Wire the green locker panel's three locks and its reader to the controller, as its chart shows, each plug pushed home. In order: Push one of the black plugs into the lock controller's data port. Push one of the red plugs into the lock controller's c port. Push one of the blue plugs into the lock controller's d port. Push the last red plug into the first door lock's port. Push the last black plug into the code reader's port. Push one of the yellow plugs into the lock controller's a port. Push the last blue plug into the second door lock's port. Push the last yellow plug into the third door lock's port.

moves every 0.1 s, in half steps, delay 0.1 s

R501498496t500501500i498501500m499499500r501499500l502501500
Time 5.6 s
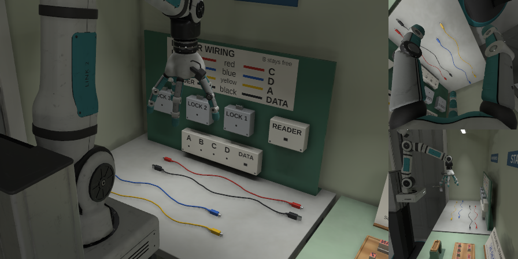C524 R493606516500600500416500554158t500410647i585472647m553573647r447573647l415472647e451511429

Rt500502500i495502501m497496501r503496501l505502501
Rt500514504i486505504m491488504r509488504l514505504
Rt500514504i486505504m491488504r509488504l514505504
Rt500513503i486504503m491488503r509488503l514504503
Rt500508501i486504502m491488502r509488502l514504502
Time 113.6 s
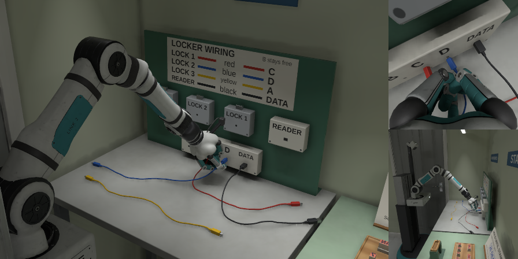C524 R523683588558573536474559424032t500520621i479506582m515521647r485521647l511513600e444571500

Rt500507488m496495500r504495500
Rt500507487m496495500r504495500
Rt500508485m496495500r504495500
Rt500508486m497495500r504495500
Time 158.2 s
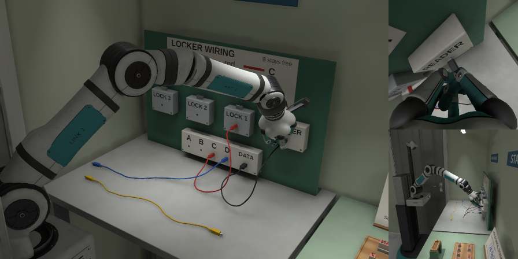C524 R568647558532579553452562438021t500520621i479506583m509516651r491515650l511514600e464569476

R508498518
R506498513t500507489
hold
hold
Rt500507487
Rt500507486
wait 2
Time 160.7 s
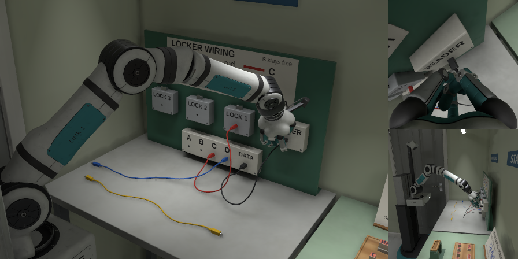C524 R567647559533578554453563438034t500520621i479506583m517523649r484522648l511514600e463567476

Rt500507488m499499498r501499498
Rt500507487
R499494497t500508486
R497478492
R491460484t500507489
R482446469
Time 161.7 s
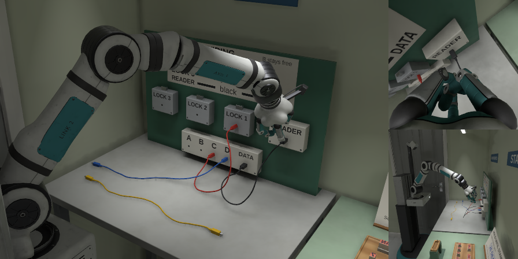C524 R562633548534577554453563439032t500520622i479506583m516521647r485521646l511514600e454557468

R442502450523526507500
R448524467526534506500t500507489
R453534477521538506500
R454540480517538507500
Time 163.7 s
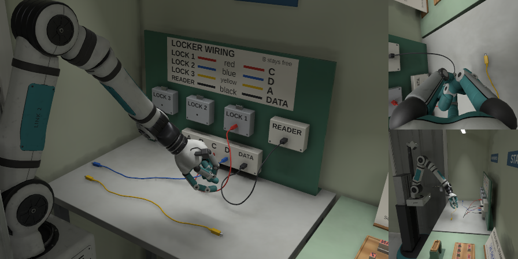C524 R515664518571570493435569531032t500520622i479506583m516522647r485521646l511514600e427546469

R464538482484540513500t500508486
R476552480486538514500
R491562479489532511500t500507489
R502554484493518506500
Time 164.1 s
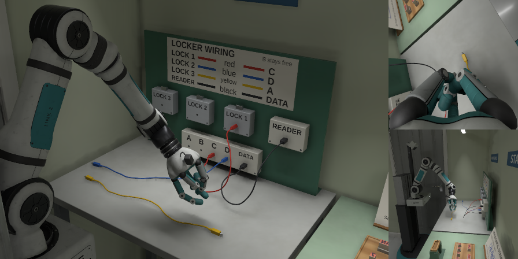C524 R508674513558574466439567541032t500520621i479506583m516522647r485521646l511514600e434553481

R507538488
R504518491
Rt500507487
Rt500508486
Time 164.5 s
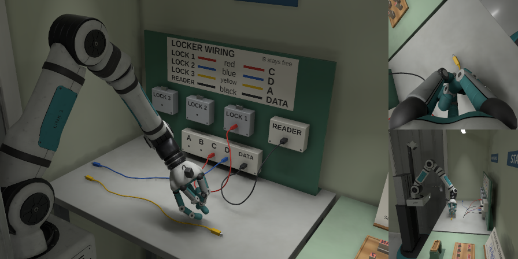C524 R508681511555574461440567543032t500520622i479506583m516522647r485521646l511514600e437555484

hold
Rt500507489
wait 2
R501498498500502500500
Rt500507487
R509506493500500500500t500508486
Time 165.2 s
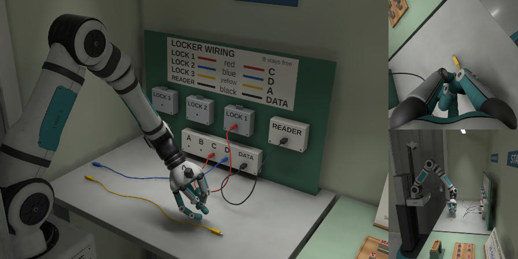C524 R508681511555574461440567543032t500520622i479506583m516522647r485521646l511514600e437555484

R520514486500498500500
R529522481500496500500t500507489
R531524480
R524524482
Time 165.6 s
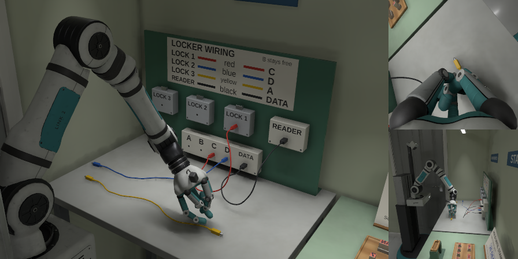C524 R513685508555574462439567542032t500520621i479506583m516522647r485521646l511514600e441558485

R513524488
R505522493t500507487
R501518498t500508486
R498510499
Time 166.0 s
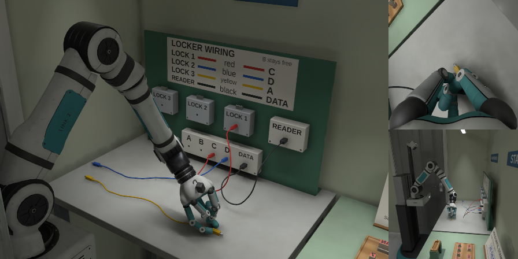C524 R516691507555574462439567542032t500520621i479506583m516522647r485521646l511514600e444561487

R499504497t500507489
hold
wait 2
Rt500507487m501501500
Rt500508486m501502500
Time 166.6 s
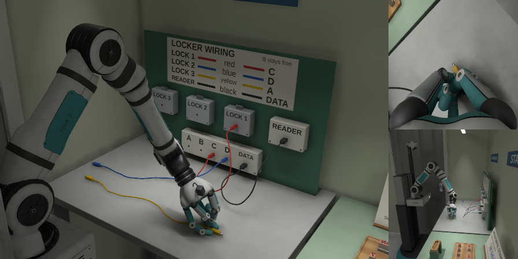C524 R516692507555574462439567542032t500520621i479506583m516521646r485521646l511514600e444561487

R501500498
Rt500507489
Rm501502501
Rm501503502r499501501
hold
R501498498t500507487m501503503r498501502
R501496498t500508486r498502502
R501494498m501503502
Rt500507489m500502500r501500500
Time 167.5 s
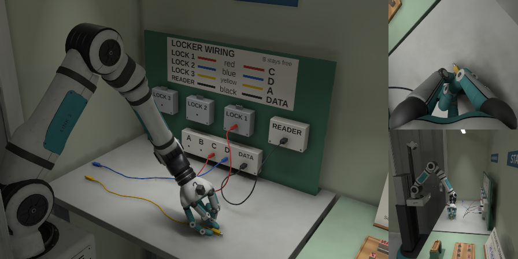C524 R516691507555574462439567542035t500520621i479506583m516523649r483523648l511514600e444561487

Rm500501498r501499499
Rm500499498
Rm500498499r501499499
Rt500507487
Rt500508486
hold
Rt500507489m496495501r504495501
Rm494492497r507491497
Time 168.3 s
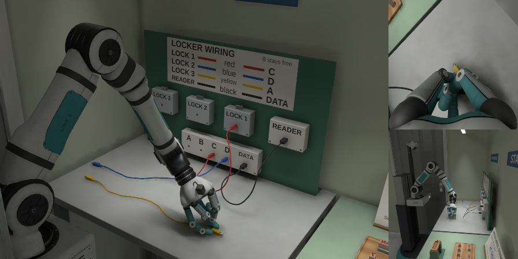C524 R516691507555574462439567542033t500520621i479506583m516521647r484521647l511514600e444560487

Rm493491495r507490495
Rm492490494r508489494
Rt500507487m491491493r509491493
Rt500508486m489493493r511493493
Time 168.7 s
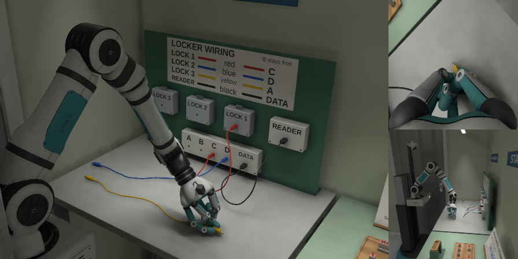C524 R516691507555574462439567542020t500520622i479506583m512513644r488512644l511514600e444560487

Rm487495493r513495493
Rt500507489m487498495r512498495
hold
hold
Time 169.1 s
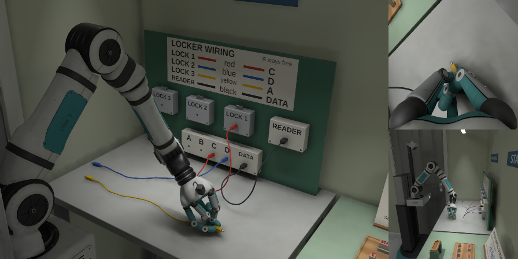C524 R516691507555574462439567542016t500520621i479506583m512509642r489508642l511514600e444560487

R498480499
R495460507499494502500
R484458535498480506500
R471468564498466510500
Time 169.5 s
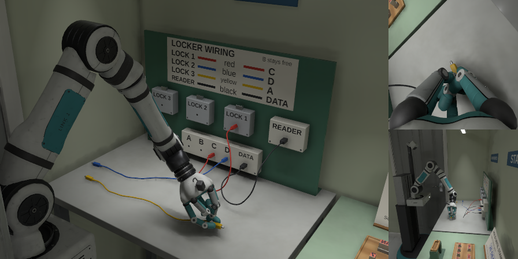C524 R516687508556574463438567541016t500520622i479506583m512509642r489508642l511514600e442558485

R463482584498456512500
R460494592496450511500
R461496594496448509500
R462492597496450509500
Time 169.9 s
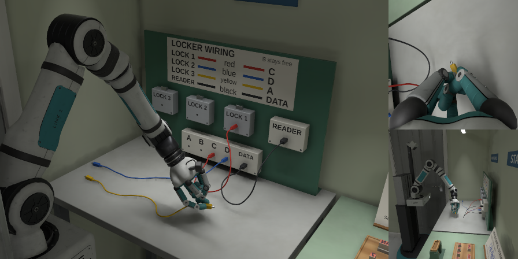C524 R508683526559578479424562517016t500520621i479506583m512509642r489508642l511514600e435555485

R462490599497450507500
R460490598498450506500
R462490592496450505500
R465490589497452503500
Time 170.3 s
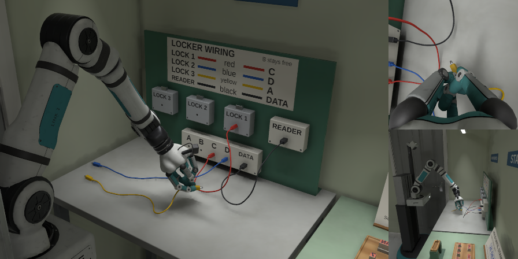C524 R500681549559581499420558484016t500520621i479506583m512509642r489508642l511514600e431555488

R466492592497452501500
R465496596498452499500
R463496591499452497500
R462492588501454498500
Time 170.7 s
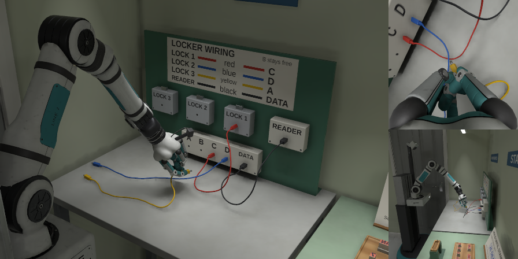C524 R492680570555582517431556454016t500520621i479506583m512509642r489508642l511514600e428558492

R465492589501456496500
R473498591500458496500
R491504584500468496500
R507506576500478496500
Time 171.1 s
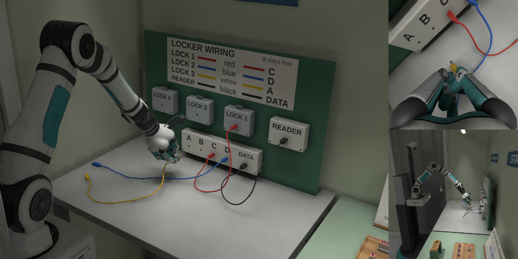C524 R483680594548580536455557432016t500520621i479506583m512509642r489508642l511514600e428564500

R518508565501486498500
R525508552
R525506540502498501500
R521506530503498499500
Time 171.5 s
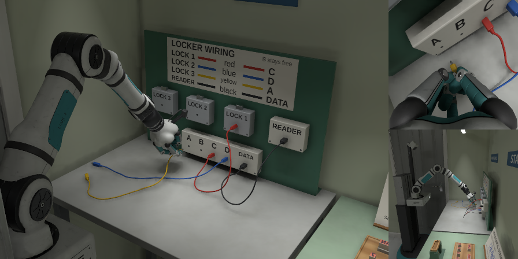C524 R487682607546580539461558428016t500520622i479506583m512509642r489508642l511514600e430570506

R511502515
R504498501503500499500
hold
hold
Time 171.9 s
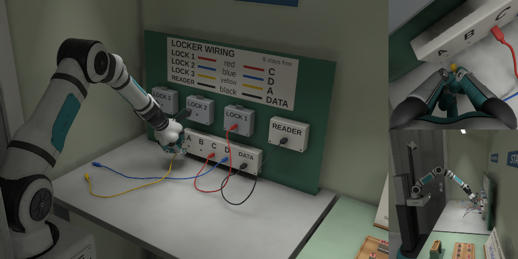C524 R489683612546579540462559428016t500520621i479506583m512509642r489508642l511514600e432573508

hold
hold
hold
R504498501502496501500
R505496504502494501500
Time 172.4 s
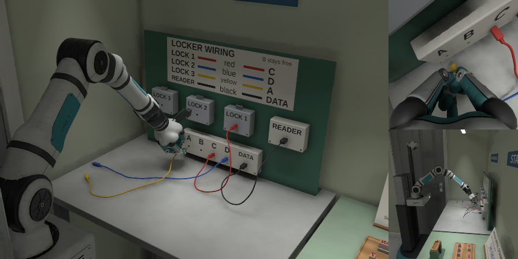C524 R490683612546579542463559428016t500520621i479506583m512509642r489508642l511514600e432573508

R507496505501494498500
R507496505501494498500
R507496505502494501500
R505498504
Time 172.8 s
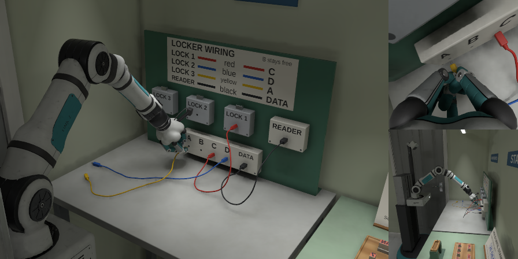C524 R491682614544578544467560427016t500520622i479506583m512509642r489508642l511514600e433574508

R505498504
R505498504
R507498505
R506498507
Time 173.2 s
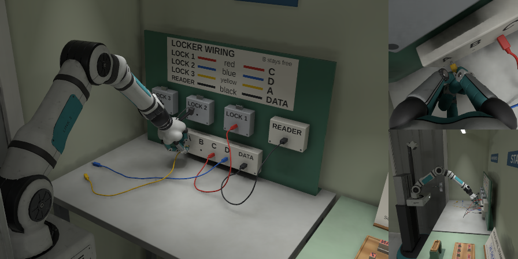C524 R492682615544578544467560427016t500520621i479506583m511509642r489508642l511514600e433575509

R507498509
R507498509
R508498507
hold
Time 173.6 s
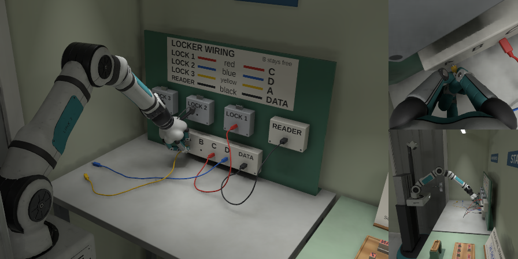C524 R493683616544578544467560427016t500520622i479506583m511511643r489508642l511514600e434576510

hold
hold
Rt500507490m504505500r496505500
Rt500507489m503505500r497505500
R502498501m504505500r497505500
